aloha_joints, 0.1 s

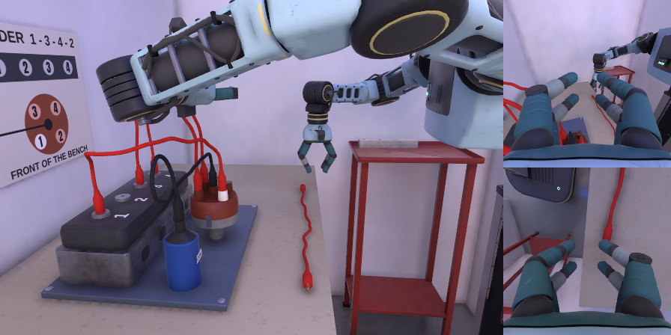R joints 43 64 -55 126 -111 94 -138, 375 -236 73, 0 0 -100, 97 23 0, 32, tips 18 -24 131, 19 24 131, -19 24 131, -19 -24 131. L joints 112 51 -132 70 -157 -88 -19, 515 190 347, -15 -99 1, -99 15 -2, 26, tips 19 21 131, 19 -21 131, -19 -21 131, -19 21 131. Torso joints 709. Base. Camera 291 786 366, 26 -92 -28, -96 -26 -2
[1.950, 0.894, -2.303, 1.229, -2.739, -1.534, -0.337, 0.23, 0.019, 0.021, 0.131, 0.019, -0.021, 0.131, -0.019, -0.021, 0.131, -0.019, 0.021, 0.131, 0.743, 1.112, -0.958, 2.203, -1.933, 1.642, -2.406, 0.28, 0.018, -0.024, 0.131, 0.019, 0.024, 0.131, -0.019, 0.024, 0.131, -0.019, -0.024, 0.131, 0.709, 0.000, 0.000, 0.000]

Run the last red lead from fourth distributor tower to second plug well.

[1.955, 0.994, -2.314, 1.458, -2.743, -1.311, -0.458, 0.23, 0.019, 0.021, 0.131, 0.019, -0.021, 0.131, -0.019, -0.020, 0.131, -0.019, 0.020, 0.131, 0.751, 1.091, -0.963, 2.190, -1.939, 1.652, -2.394, 0.28, 0.018, -0.023, 0.131, 0.019, 0.023, 0.131, -0.019, 0.024, 0.131, -0.019, -0.024, 0.131, 0.709, 0.000, 0.000, 0.000]
